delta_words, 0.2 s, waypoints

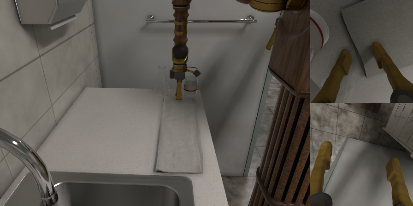R 561 282 1043, 0 100 -1, -100 0 6, 100. L 112 507 1025, 0 99 -11, -6 -11 -99, 39. Camera 538, 0 47 88, 100 1 0

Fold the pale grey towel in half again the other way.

R right 1 tipaway 0 L left 1 down 14 near 5 tipaway 0 close 12
